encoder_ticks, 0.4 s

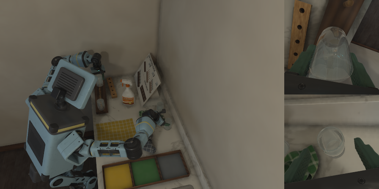R joints 134 53 -116 93 -120 54 67, 677 -383 114, 68 -16 -71, -23 -97 0, 81. L joints 137 43 -96 90 -72 101 -63, 519 252 201, -4 0 -100, -93 35 4, 59. Torso joints 425. Base. Camera -114 -1002 1396, 47 52 -71, 75 -66 1
3572,2651,726,3101,683,2665,2806,81,3609,2538,954,3076,1234,3192,1335,59,425,0,0,2048

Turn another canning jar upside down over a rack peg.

3562,2647,727,3090,679,2655,2807,81,3617,2569,924,3104,1090,3196,1221,53,425,0,0,2048
